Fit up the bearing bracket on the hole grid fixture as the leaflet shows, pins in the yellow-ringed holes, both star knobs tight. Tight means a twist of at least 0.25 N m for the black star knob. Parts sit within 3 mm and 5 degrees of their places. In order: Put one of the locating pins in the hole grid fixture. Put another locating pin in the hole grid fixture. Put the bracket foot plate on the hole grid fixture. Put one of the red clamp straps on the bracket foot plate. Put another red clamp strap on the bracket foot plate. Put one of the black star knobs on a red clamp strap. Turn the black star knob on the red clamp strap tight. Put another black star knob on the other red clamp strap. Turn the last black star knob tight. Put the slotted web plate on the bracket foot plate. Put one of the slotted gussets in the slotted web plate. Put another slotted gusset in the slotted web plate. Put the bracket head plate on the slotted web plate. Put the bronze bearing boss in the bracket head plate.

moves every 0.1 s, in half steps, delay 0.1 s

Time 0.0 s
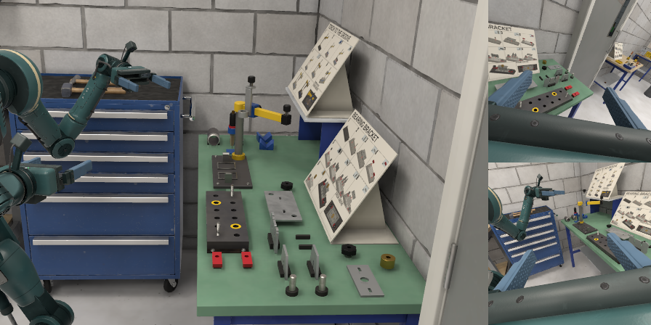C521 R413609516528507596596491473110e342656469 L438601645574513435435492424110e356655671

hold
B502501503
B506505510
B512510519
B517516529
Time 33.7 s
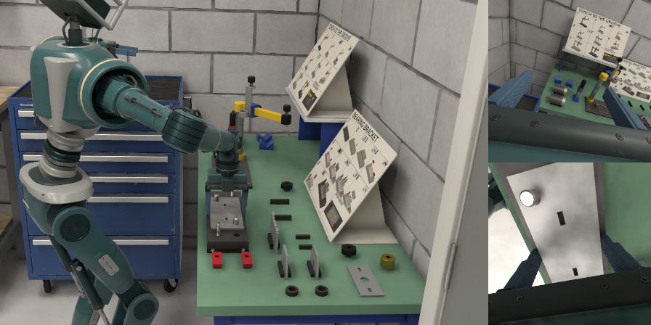C521 R494682609499600499600501509090e472599544 L400601779598513512513492401110e326656736

R501494501500500500500
hold
hold
R500500500500498500512
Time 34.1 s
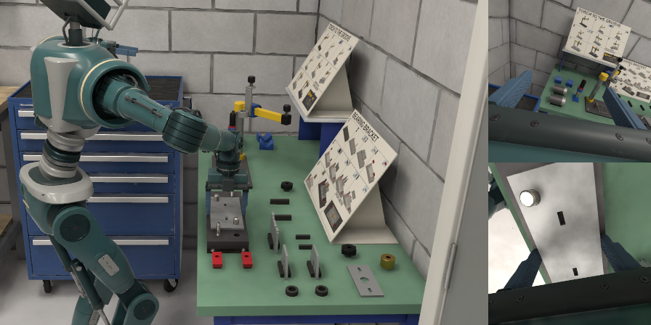C521 R494682609499600499600501508090e472599544 L400601779598513512513492401110e326656736

hold
hold
hold
R500496500
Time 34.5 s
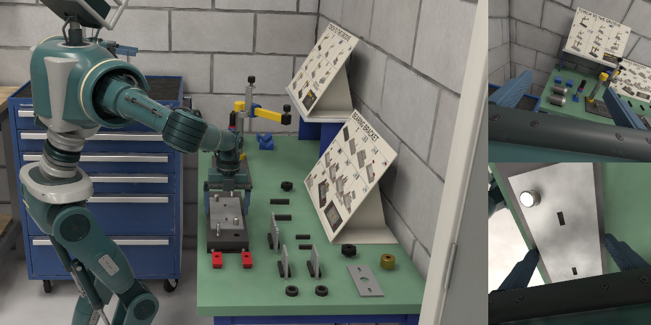C521 R495682609499600499600501509102e472599544 L400601779598513512513492401110e326656736

R499478501
R498458493
R497446462
R496446428
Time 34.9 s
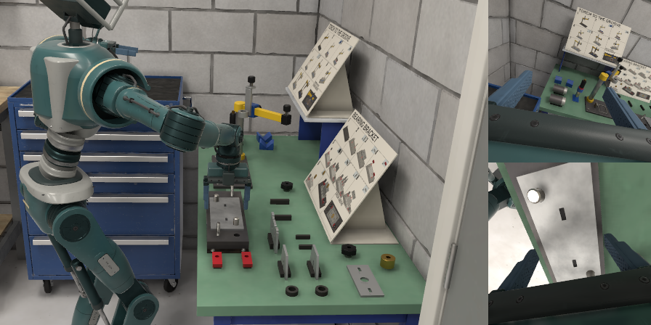C521 R494677609499600499600501509102e471598543 L400601779598513512513492401110e326656736

R494464401
R492482388
R491494381500500500500e403458461
R491500381e407464470
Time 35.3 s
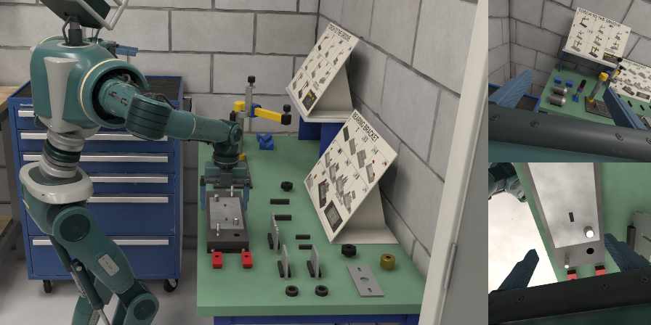C521 R493669587499600499600501509102e454589532 L400601779598513512513492401110e326656736

R492510383e420470480
R492522388
R494540407500500500500
R494552428
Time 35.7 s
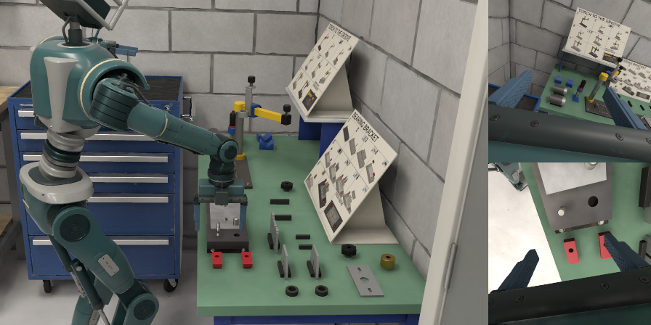C521 R492672562499600500600501509102e437582528 L400601779598513512513492401110e326656736

R496552458
R498544482
R501526496
hold
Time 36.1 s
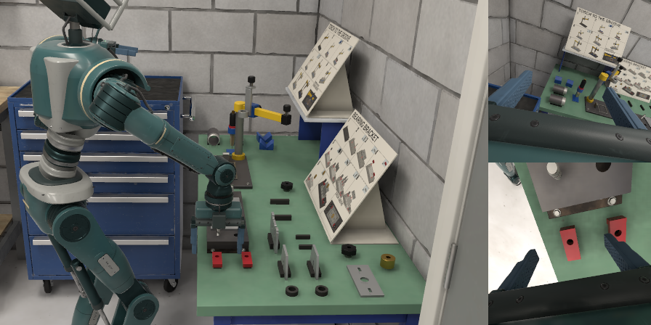C521 R491682555499600500600501509102e438582528 L400601779598513512513492401110e326656736

R500500500
hold
R500500500500500500460
R501504499500500500460
R501508499500502500460
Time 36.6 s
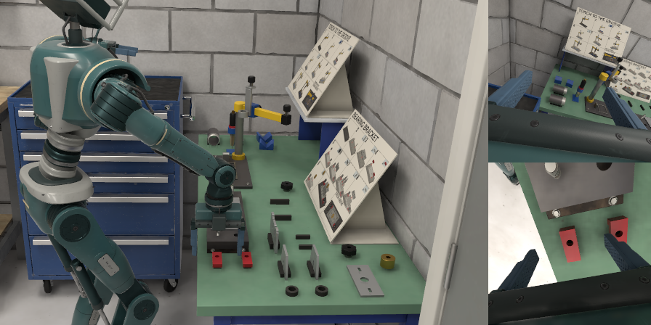C521 R491683555499600500600501509099e438582528 L400601779598513512513492401110e326656736

R501510499501502499460
R500512500501502499463
R499512499
R500510500500502500500
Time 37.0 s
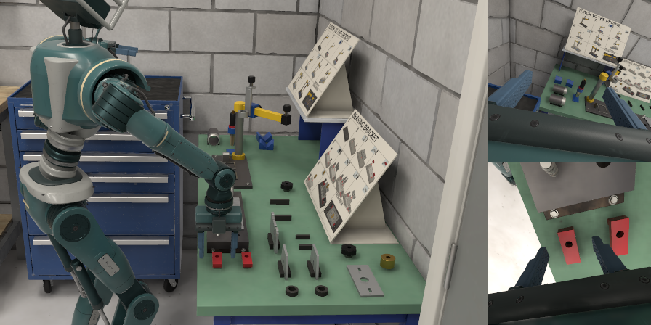C521 R491685554500600500600500508068e439583528 L400601779598513512513492401110e326656736

R500510500e501508499
R500510500
R500510500
R500510500
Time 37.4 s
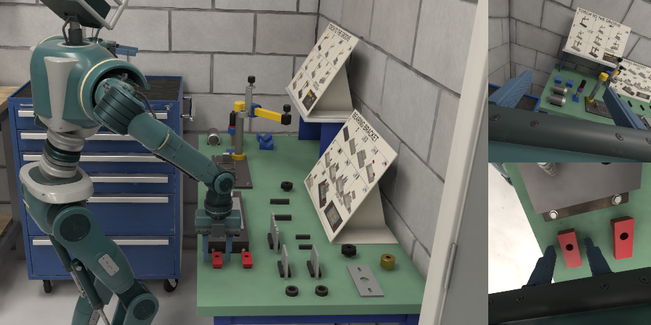C521 R491687554500600500600500507044e440584528 L400601779598513512513492401110e326656736

hold
hold
R500500500500500500460
R500500500500500500460
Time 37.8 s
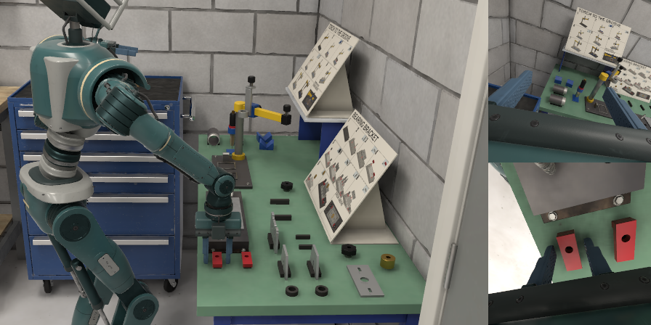C521 R491688554500600500600500507044e441584528 L400601779598513512513492401110e326656736

R500500500500500500461
hold
hold
hold
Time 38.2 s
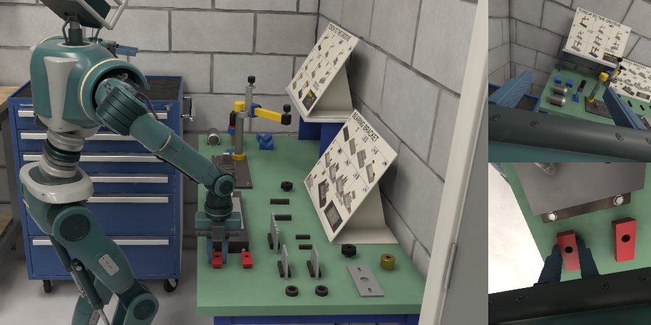C521 R491688554500600500600500507024e441584528 L400601779598513512513492401110e326656736

hold
R500486500
R500466500500502500500
R500454500500524500500
R500452503500556500500
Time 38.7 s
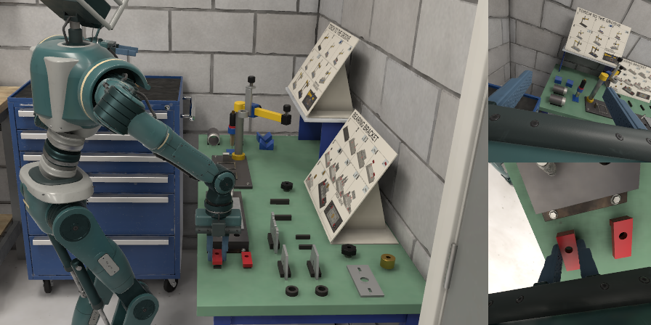C521 R491685554500600500600500507023e439583528 L400601779598513512513492401110e326656736

R500458506500578500500e476496496
R500464508499584499500e479502496
R500468511499584499500
R500472511500586500500
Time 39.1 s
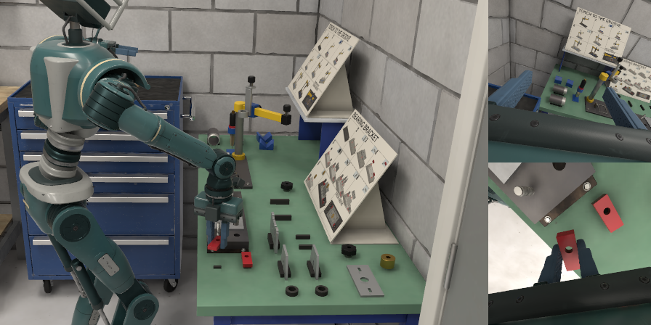C521 R491677555500600500594500465023e434582527 L400601779598513512513492401110e326656736

R499476516500586500500
R501478520500586500500e496500499
R499482521500584500500e499504499
R499484524499584499500e503502500
